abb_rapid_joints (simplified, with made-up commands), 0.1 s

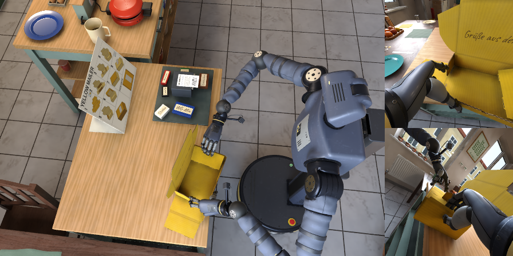R joints 55 42 -81 103 117 -17 -60, 478 25 932, 14 56 -81, 19 79 58, 21, tips 16 33 122, 22 68 125, 4 69 124, -12 69 122, -27 67 110. L joints 13 66 -34 124 29 -48 92, 495 244 926, 22 -52 -82, -92 -38 -1, 96, tips 15 13 123, 24 -106 124, 6 -107 125, -10 -40 66, -21 -39 60. Torso joints 731. Base. Camera 472 551 2304, 8 -42 -90, -99 -13 -3
T_ROB_R: MoveAbsJ [54.6,41.7,-80.7,103.0,117.5,-17.1,-59.9], v10, fine, tool0;
T_ROB_R: g_MoveTo 20.7;
T_ROB_R: Set_thumb [16.0,32.7,122.5];
T_ROB_R: Set_index [21.7,67.9,125.2];
T_ROB_R: Set_middle [4.3,68.9,124.5];
T_ROB_R: Set_ring [-12.3,68.9,121.6];
T_ROB_R: Set_little [-27.4,66.9,109.6];
T_ROB_L: MoveAbsJ [13.4,66.4,-34.1,124.5,29.1,-47.5,92.0], v10, fine, tool0;
T_ROB_L: g_MoveTo 96.0;
T_ROB_L: Set_thumb [15.3,12.9,122.5];
T_ROB_L: Set_index [23.8,-105.8,124.1];
T_ROB_L: Set_middle [5.9,-106.9,125.4];
T_ROB_L: Set_ring [-10.0,-39.8,65.7];
T_ROB_L: Set_little [-21.2,-38.6,59.6];
Set_torso [730.7];
Set_base [0.0,0.0,0.0];

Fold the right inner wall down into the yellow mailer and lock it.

T_ROB_R: MoveAbsJ [62.5,41.2,-90.1,103.6,111.6,-12.8,-49.8], v400, fine, tool0;
T_ROB_R: g_MoveTo 19.6;
T_ROB_R: Set_thumb [16.3,33.1,122.4];
T_ROB_R: Set_index [21.6,66.6,124.3];
T_ROB_R: Set_ring [-12.3,68.7,121.6];
T_ROB_R: Set_little [-27.3,66.8,109.6];
T_ROB_L: MoveAbsJ [13.7,66.1,-34.3,124.1,29.5,-47.8,91.7], v20, fine, tool0;
T_ROB_L: Set_thumb [16.9,10.3,123.4];
T_ROB_L: Set_index [22.5,-105.2,124.6];
T_ROB_L: Set_middle [6.0,-106.7,125.4];
T_ROB_L: Set_ring [-10.1,-39.9,65.7];
T_ROB_L: Set_little [-21.2,-38.4,59.6];
